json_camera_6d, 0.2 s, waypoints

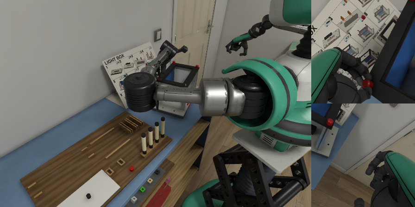R 467 -285 1053, 0 80 61, -77 -38 51, 30, tips 16 16 107, 16 78 108, 7 43 74, -10 40 66, -21 39 60. L 19 -144 971, 0 78 63, 50 54 -67, 8, tips 14 -33 124, 24 -57 125, 6 -56 126, -10 -43 56, -22 -42 51. Base. Camera 1554, -1 -80 -60
{"right": {"position": [0.467, -0.285, 1.053], "rotation": [-0.638, 0.468, -0.612, -0.770, -0.384, 0.509], "gripper": 0.030, "thumb": [0.016, 0.016, 0.107], "index": [0.016, 0.078, 0.108], "middle": [0.007, 0.043, 0.074], "ring": [-0.010, 0.040, 0.066], "little": [-0.021, 0.039, 0.060]}, "left": {"position": [0.019, -0.144, 0.971], "rotation": [0.865, -0.317, 0.389, 0.502, 0.542, -0.674], "gripper": 0.008, "thumb": [0.014, -0.033, 0.124], "index": [0.024, -0.057, 0.125], "middle": [0.006, -0.056, 0.126], "ring": [-0.010, -0.043, 0.056], "little": [-0.022, -0.042, 0.051]}, "base": [0.000, 0.000, 0.000]}

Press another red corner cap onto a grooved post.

{"right": {"position": [0.466, -0.285, 1.054], "rotation": [-0.633, 0.472, -0.614, -0.774, -0.379, 0.507], "gripper": 0.030, "thumb": [0.016, 0.016, 0.107], "index": [0.016, 0.078, 0.107], "middle": [0.007, 0.043, 0.075], "ring": [-0.010, 0.040, 0.065], "little": [-0.021, 0.040, 0.059]}, "left": {"position": [0.020, -0.142, 0.972], "rotation": [0.864, -0.309, 0.397, 0.503, 0.529, -0.684], "gripper": 0.000, "thumb": [0.018, -0.051, 0.118], "index": [0.022, -0.046, 0.121], "middle": [0.006, -0.049, 0.123], "ring": [-0.010, -0.043, 0.056], "little": [-0.021, -0.041, 0.052]}, "base": [0.000, -0.001, 0.000]}
